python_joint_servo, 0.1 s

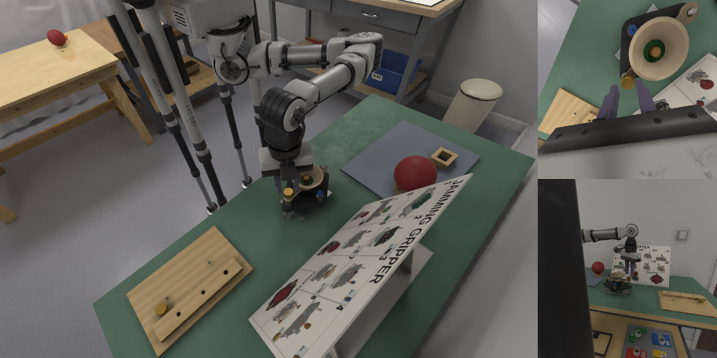R joints -39 94 79 123 81 98 132, 608 -152 125, 1 1 -100, 60 80 1, 31. Torso joints 625. Base. Camera 887 -409 618, -51 38 -77, 67 73 -9
arm.servo_j([-0.677, 1.641, 1.374, 2.143, 1.411, 1.706, 2.299])
arm.gripper.move(0.031)
torso.move(0.625)
base.move(0.000, 0.000, 0.000)

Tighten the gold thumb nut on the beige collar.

arm.servo_j([-0.687, 1.673, 1.391, 2.143, 1.390, 1.668, 1.811])
